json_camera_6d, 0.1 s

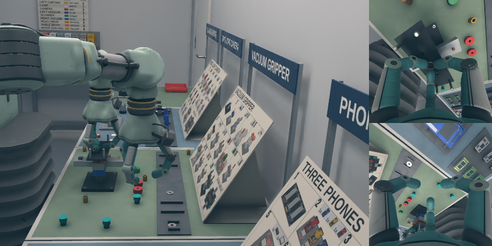R -94 120 898, -4 96 29, -98 2 -20, 44, tips 0 -30 133, 26 15 133, -26 15 133. L -244 75 1180, -7 96 28, 99 4 10, 15, tips 0 16 132, 13 -7 133, -13 -7 132. Base. Camera 523, 4 -96 -28
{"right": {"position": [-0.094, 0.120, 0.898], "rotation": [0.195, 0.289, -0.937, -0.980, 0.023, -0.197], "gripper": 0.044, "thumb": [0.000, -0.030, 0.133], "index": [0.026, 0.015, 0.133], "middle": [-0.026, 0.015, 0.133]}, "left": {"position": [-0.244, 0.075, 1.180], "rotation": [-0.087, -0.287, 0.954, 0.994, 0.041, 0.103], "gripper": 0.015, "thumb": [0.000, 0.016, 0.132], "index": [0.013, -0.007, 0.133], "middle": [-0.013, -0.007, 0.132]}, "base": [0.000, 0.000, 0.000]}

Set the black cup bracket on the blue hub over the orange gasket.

{"right": {"position": [-0.095, 0.120, 0.898], "rotation": [0.195, 0.288, -0.937, -0.980, 0.023, -0.197], "gripper": 0.044, "thumb": [0.000, -0.030, 0.133], "index": [0.026, 0.015, 0.133], "middle": [-0.026, 0.015, 0.132]}, "left": {"position": [-0.245, 0.082, 1.182], "rotation": [-0.086, -0.288, 0.954, 0.994, 0.042, 0.103], "gripper": 0.001, "thumb": [0.000, 0.009, 0.128], "index": [0.001, -0.002, 0.125], "middle": [-0.001, -0.002, 0.124]}, "base": [0.000, 0.000, 0.000]}
